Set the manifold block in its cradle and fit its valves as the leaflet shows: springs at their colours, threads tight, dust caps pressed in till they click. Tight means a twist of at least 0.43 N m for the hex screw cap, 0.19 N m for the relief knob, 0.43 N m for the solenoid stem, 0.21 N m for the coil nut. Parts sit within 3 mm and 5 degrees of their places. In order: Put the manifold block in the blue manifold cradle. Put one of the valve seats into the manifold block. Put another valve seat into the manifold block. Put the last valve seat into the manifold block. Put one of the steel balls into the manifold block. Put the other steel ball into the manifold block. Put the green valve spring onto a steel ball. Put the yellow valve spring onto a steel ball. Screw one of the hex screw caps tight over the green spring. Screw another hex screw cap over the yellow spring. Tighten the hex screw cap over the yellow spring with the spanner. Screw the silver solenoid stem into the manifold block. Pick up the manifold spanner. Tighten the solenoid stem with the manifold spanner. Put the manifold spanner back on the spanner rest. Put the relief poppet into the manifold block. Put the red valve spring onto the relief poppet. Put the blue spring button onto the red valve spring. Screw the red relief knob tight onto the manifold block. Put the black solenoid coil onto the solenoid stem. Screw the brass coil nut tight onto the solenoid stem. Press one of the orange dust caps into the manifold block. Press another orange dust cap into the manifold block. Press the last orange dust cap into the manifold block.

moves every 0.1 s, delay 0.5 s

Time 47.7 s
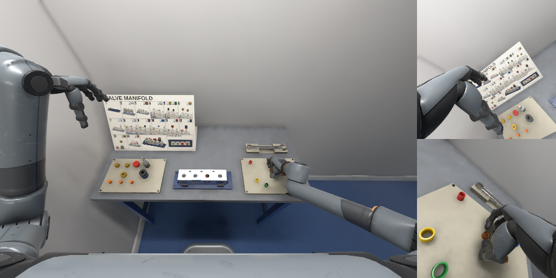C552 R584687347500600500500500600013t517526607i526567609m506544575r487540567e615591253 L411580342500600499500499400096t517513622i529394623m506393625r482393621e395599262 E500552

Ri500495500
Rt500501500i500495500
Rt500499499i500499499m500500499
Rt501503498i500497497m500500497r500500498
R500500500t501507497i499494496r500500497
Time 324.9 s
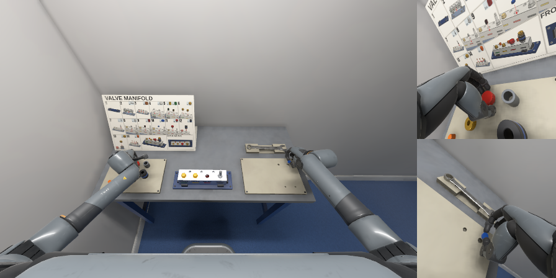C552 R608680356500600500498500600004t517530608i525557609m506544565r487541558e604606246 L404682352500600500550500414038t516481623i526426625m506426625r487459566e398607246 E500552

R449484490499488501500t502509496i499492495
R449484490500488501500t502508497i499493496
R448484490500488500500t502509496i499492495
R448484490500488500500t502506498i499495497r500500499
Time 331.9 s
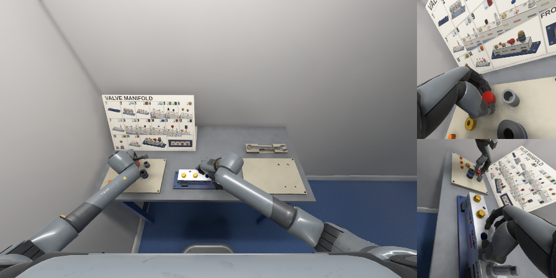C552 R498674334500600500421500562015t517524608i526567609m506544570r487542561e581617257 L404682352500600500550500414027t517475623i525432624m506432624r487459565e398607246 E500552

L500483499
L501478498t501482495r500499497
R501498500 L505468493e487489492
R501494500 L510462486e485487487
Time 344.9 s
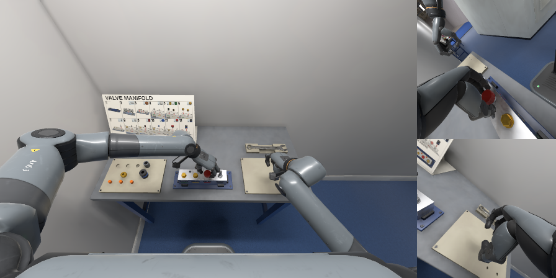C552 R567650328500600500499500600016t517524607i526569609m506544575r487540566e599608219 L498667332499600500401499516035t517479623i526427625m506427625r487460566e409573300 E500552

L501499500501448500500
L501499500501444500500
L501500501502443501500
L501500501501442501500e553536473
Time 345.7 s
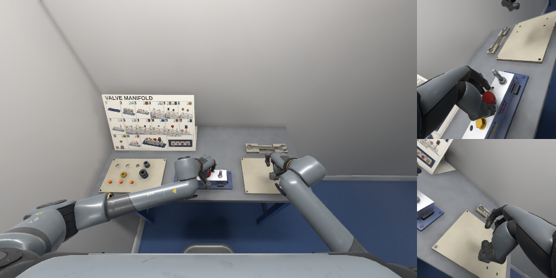C552 R567650328500600500499500600016t517524607i526569609m506544575r487540566e599608219 L499666331501600498445499416035t517479623i526427625m506427625r487460566e409608267 E500552

L501499499500464502500
hold
L499499500500498501500
hold
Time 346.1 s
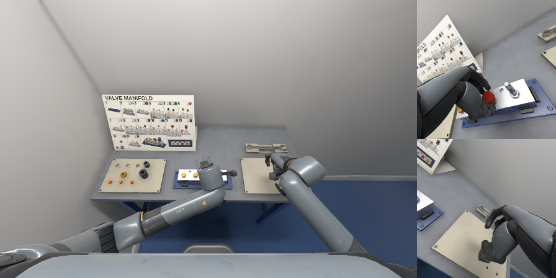C552 R567651328500600500499500600016t517524607i526569609m506544575r487540566e599608219 L499667331501600500538499407035t517479623i526427625m506427625r487460566e432620259 E500552

hold
hold
hold
L501500500
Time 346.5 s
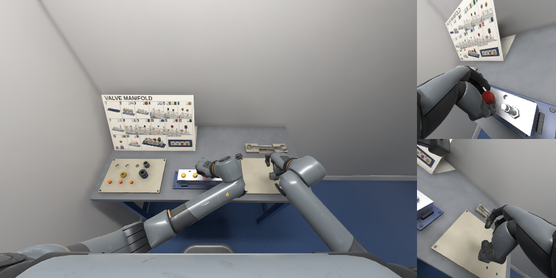C552 R567651328500600500499500600016t517524607i526569609m506544575r487540566e599608219 L499667331500600500579500439035t517479623i526427625m506427625r487460566e449621259 E500552

hold
L500500500
hold
hold
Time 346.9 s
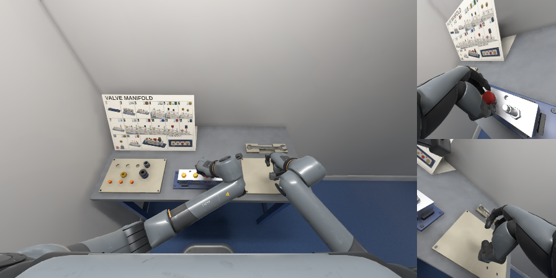C552 R567650328500600500499500600016t517524607i526569609m506544575r487540566e599608219 L499666331500600500580500439035t517479623i526427625m506427625r487460566e450621259 E500552

L500501500t500496500i499506500m500505500
L500503500
Lt500496500i499506500m500505500
Lt500501501i500501500m500501500
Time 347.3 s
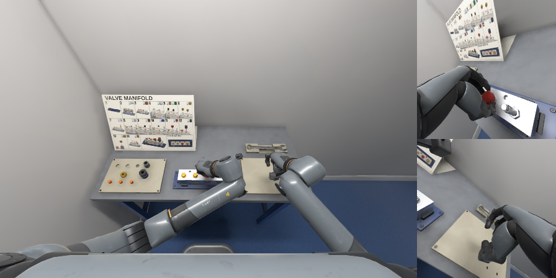C552 R567651328500600500499500600016t517524607i526569609m506544575r487540566e599608219 L500666331500600500579500439035t517479623i526427625m506427625r487460566e450621259 E500552

Lt500496499i500503499m500502499
Lt501491498i500505498m500505498r500500497
Lt501487497i500506498m500506498
L500500499500504500500t501491498r500500497
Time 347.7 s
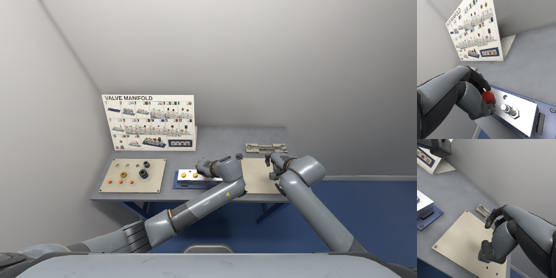C552 R567651328500600500499500600016t517524607i526569609m506544575r487540566e599608219 L500667331500600500579500439031t517477623i526430625m506429625r487460566e450621259 E500552

L500500500500523500500t501493499i500504500m500504499r500500497e472500501
L500500500500544500500r500500497
L499500499500555500500i500504499r500500497e437492504
L499500499500557500500t500490498i500504499m500505499r500500497
L499500500500558500500t500489497i500505498m500505498e439476513
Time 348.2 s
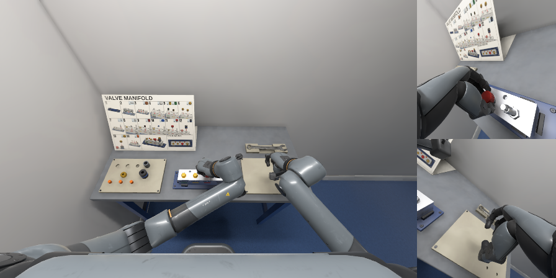C552 R567651328500600500499500600016t517524607i526569609m506544575r487540566e599608219 L500667331500600500579500439027t517475623i525432624m506431624r487460565e450621259 E500552

L499500500500558500500r500499498
L499500500499557500500m500505498e451461528
L499500501499556499500i500505499r500499499
L499500501499553499500r500499499
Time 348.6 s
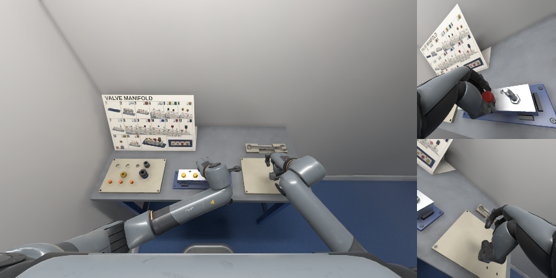C551 R567651328500600500499500600016t517524607i526569609m506544575r487540566e599608219 L500667331500600500536500407026t517475623i525433625m506431624r487460560e432620260 E500552

L499500501499550499500e486441552
L499500502499543499500
L499500502500535499500
L499500502500530500500
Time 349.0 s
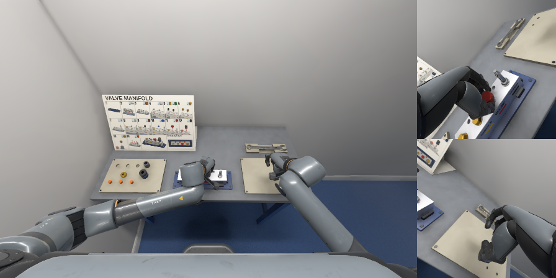C552 R567651328500600500499500600016t517524607i526569609m506544575r487540566e599608219 L499668331499600500463500407026t517475623i525433624m506431624r487459558e409607268 E500552

L499500503500529501500e523462534
L499500504500531501500e521485520
L499500504499533501500e517514505
L500500503499535500500e517525499
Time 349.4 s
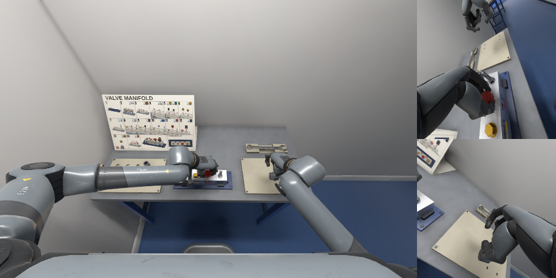C552 R568651328500600500499500600016t517524607i526569609m506544575r487540566e600608219 L499668330500600500408500460026t517475623i525434624m506432624r487458557e402584288 E500552

L500500503499539500500t498489498m500505499r500499500
L500500503500548501500
L501500503500555501500
L502500503500557501500e555502516
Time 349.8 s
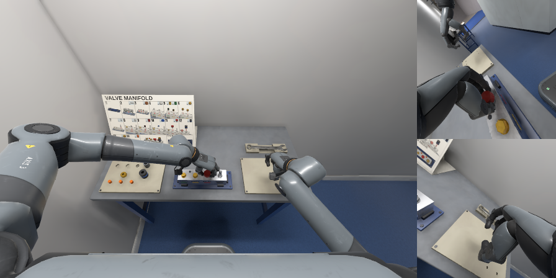C551 R567650328500600500499500600016t517524607i526569609m506544575r487540566e599608220 L498668331500600501401500511026t518475623i525433624m506432624r487458557e409570301 E500552

L502500502500557501500
L502500502500558501500
L502500501500558501500e549494506
L503500500500557501500e542489504
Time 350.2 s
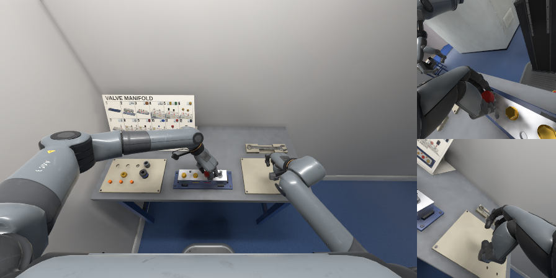C551 R568651328500600500499500600016t517524607i526569609m506544575r487540566e600608219 L498668331500600501424500565026t517474623i525432624m506431624r486457557e420578303 E500552

L503500500500557501500
L503500499501558501500e522491502
L503500498501547501500
L503500498500525501500
